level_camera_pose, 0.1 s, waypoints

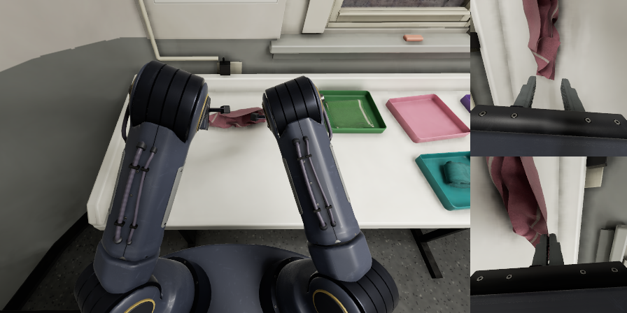R 135 646 669, -12 54 84, -8 -84 53, 2. L -107 615 590, 6 82 57, -9 57 -81, 40. Base. Head 0 56. Camera 747, 0 83 56, 100 0 0
R534662417488554584492416553002 L473654397506582557491557419040 B500500500 E500500

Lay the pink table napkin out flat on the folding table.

R531653414489564576491423563000 L473654397506582557491558419040 B500501500 E496498
